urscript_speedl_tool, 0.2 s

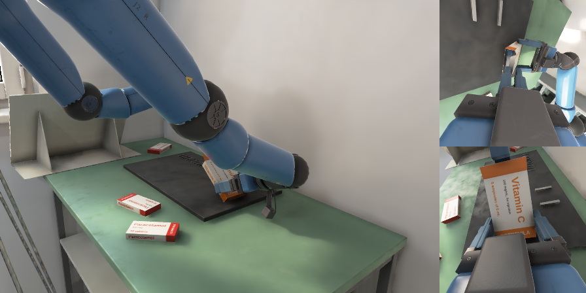R 41 353 853, -57 44 69, 77 0 63, 83. L -16 269 923, 39 78 -48, 50 -62 -61, 11. Base. Camera 405, 1 28 96, 100 -2 0

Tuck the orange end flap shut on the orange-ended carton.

speedl(in_tool([0.000, 0.000, 0.000, 0.00, 0.00, 0.00]), a=5) # right
rq_move(35) # right
speedl(in_tool([0.001, -0.029, 0.011, -0.43, 0.00, 0.00]), a=5) # left
rq_move(225) # left
set_base([0.000, 0.000, 0.00])
